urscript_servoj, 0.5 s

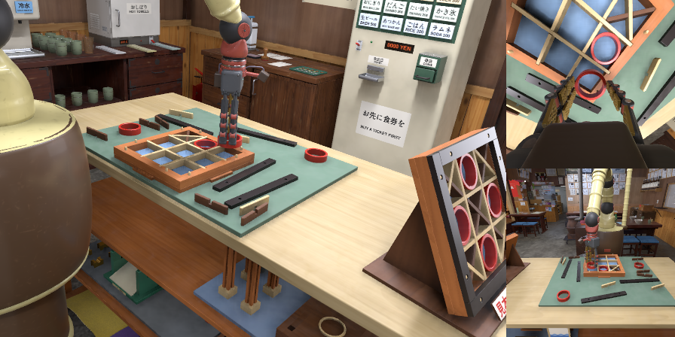R joints 16 16 43 85 0 36 -143, 568 -149 99, 1 0 -100, 80 60 0, 67. Torso joints 282. Base. Camera -249 -889 507, 71 56 -42, 65 -76 8
servoj([0.2714, 0.2758, 0.7505, 1.4834, 0.0020, 0.6208, -2.4889])
rq_move(125)
set_torso([0.282])
set_base([0.000, 0.000, 0.0000])

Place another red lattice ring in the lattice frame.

servoj([0.3179, 0.1228, 0.8278, 1.6816, 0.0107, 0.5126, -2.4331])
rq_move(141)
